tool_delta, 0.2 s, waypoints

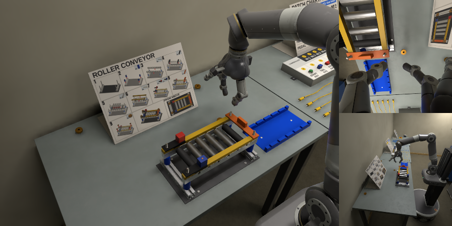R 222 650 809, 1 100 0, -43 0 90, 40, tips 0 -33 176, 30 124 157, 0 30 178, -30 125 157. Base. Camera 1635, -1 67 74, 100 1 0

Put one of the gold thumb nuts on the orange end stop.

R499507503500500518502t500500500i500501499m500502500r500500500 B500500500
